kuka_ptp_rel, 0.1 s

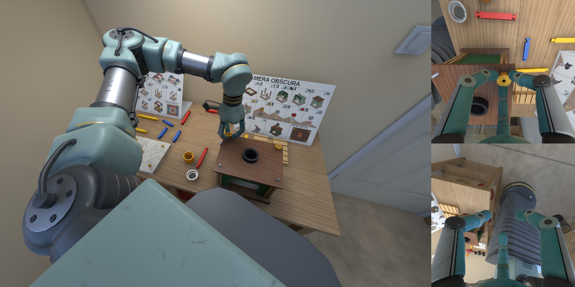R joints 4 124 -8 108 -68 89 -19, 336 -428 322, 0 29 -96, -100 0 0, 49, tips 0 -33 147, 28 16 147, -28 16 146. L joints 107 48 -107 117 -111 97 86, 437 224 187, 0 -1 -100, 66 75 -1, 20, tips 0 19 146, 15 -9 146, -15 -8 145. Torso joints 329. Base. Head 35 50. Camera 88 43 599, 52 37 -77, 57 -82 0

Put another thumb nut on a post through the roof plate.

R: GRIP(49.4)
L: PTP_REL {A1 0.27, A2 -0.14, A3 -0.69, A4 0.19, A5 -0.02, A6 -0.64, A7 -5.51}
L: GRIP(4.6)
